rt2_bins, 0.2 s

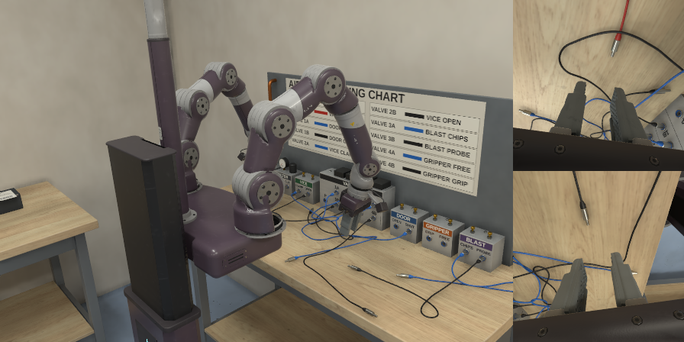R 380 -206 145, -3 26 -97, -99 -11 0, 32. L 448 229 139, 3 -25 -97, 99 13 -1, 32. Base. Camera -623 -1046 802, 59 74 -34, 77 -64 -6

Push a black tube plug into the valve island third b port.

0 134 120 108 133 128 128 169 128 128 128 128 128 128 169 128 128 128
